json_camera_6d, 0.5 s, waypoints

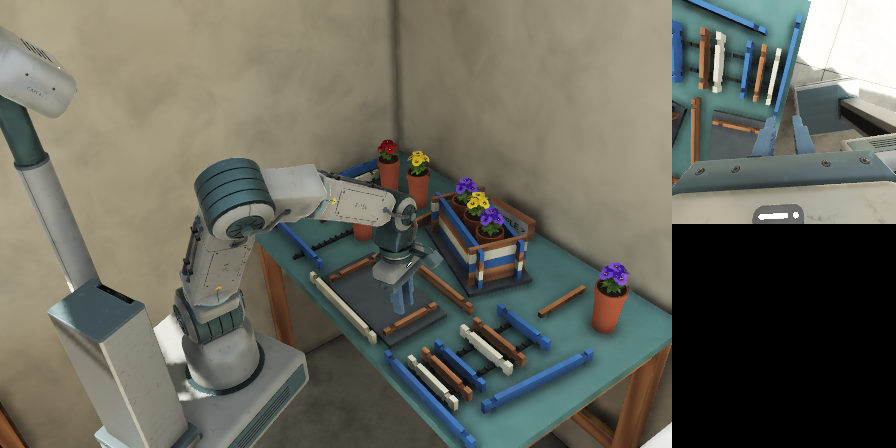R 136 160 1253, 15 83 53, -62 50 -61, 22. Base. Camera 1913, -9 -81 -59
{"arm": {"position": [0.136, 0.160, 1.253], "rotation": [0.770, 0.243, -0.590, -0.620, 0.499, -0.605], "gripper": 0.022}, "base": [0.000, 0.000, 0.000]}

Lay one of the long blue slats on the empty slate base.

{"arm": {"position": [0.154, 0.289, 1.342], "rotation": [0.525, 0.464, -0.714, -0.847, 0.369, -0.383], "gripper": 0.022}, "base": [0.000, 0.000, 0.000]}
